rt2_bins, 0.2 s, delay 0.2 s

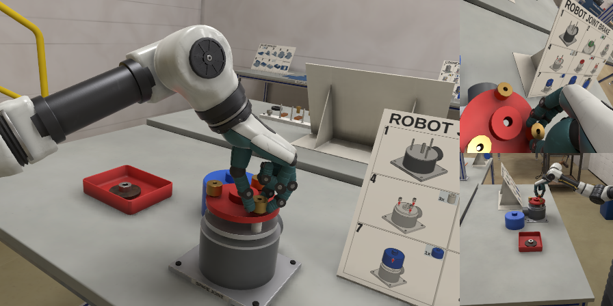R 500 -663 149, 1 0 -100, 80 -60 1, 11, tips 6 33 123, 24 57 124, 4 62 125, -10 43 56, -22 42 51. Base. Camera 79 -903 387, 77 54 -33, 59 -80 8

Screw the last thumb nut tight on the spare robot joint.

0 128 128 128 128 128 128 255 128 128 128 128 126 127 128 128 128 128 128 128 128 128 128 128 128 128
